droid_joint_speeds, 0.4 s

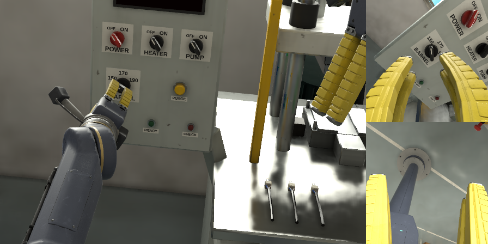R joints 109 32 -72 117 -112 135 -144, 429 -124 1287, 0 0 -100, 8 -100 0, 110. L joints 55 12 -37 64 -158 20 -114, 937 71 1115, 91 -41 0, -20 -45 87, 41. Camera -144 385 1571, 84 -37 -40, -37 -93 8

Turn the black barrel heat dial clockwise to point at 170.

[0.00, 0.00, 0.00, 0.00, 0.00, 0.00, 0.00, 0.00, 0.06, -0.09, 0.04, -0.16, 0.19, -0.07, -0.22, 0.72]
